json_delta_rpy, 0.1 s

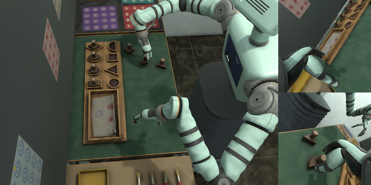R 430 -250 51, 0 0 -100, -25 97 0, 45, tips 13 10 104, 18 68 105, 3 68 105. L 473 173 137, 0 0 -100, -97 26 0, 81, tips 13 10 103, 18 -89 104, 3 -90 106. Base. Camera 581 623 1095, -7 -53 -85, -100 9 3

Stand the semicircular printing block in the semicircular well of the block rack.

{"right": {"grip": 0.54, "thumb": {"thumb_x": 0.0, "thumb_y": 3.0, "thumb_z": 0.0}, "index": {"index_x": 0.0, "index_y": -2.3, "index_z": 0.3}, "middle": {"middle_x": 0.0, "middle_y": -2.5, "middle_z": 0.3}}}
